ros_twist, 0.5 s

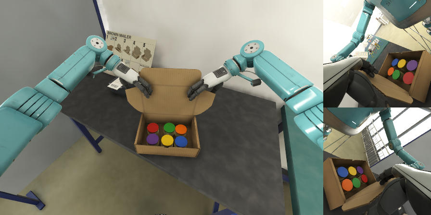R 565 -128 1015, 9 29 -95, -41 88 23, 84, tips 15 -3 124, 21 96 126, 4 96 126. L 566 134 1017, 9 -29 -95, 42 88 -23, 83, tips 15 3 124, 21 -95 125, 4 -96 125. Base. Head 4 46. Camera 145 6 1374, 69 5 -72, 7 -100 0

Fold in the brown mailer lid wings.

right_twist: {linear: {x: -0.033, y: 0.006, z: 0.001}, angular: {x: 0.13, y: 0.00, z: -0.62}}
right_gripper: {position: 0.083}
right_thumb: {thumb_x: 0.000, thumb_y: 0.000, thumb_z: 0.000}
right_index: {index_x: 0.000, index_y: 0.000, index_z: 0.000}
right_middle: {middle_x: 0.001, middle_y: 0.000, middle_z: -0.002}
left_twist: {linear: {x: -0.034, y: -0.006, z: 0.001}, angular: {x: -0.13, y: 0.01, z: 0.60}}
left_gripper: {position: 0.083}
left_thumb: {thumb_x: 0.000, thumb_y: 0.000, thumb_z: 0.000}
left_index: {index_x: 0.000, index_y: 0.000, index_z: 0.000}
left_middle: {middle_x: 0.000, middle_y: 0.000, middle_z: 0.000}
cmd_vel: {linear: {x: 0.000, y: 0.000}, angular: {z: 0.000}}
head: {pan: 0.00, tilt: 0.00}
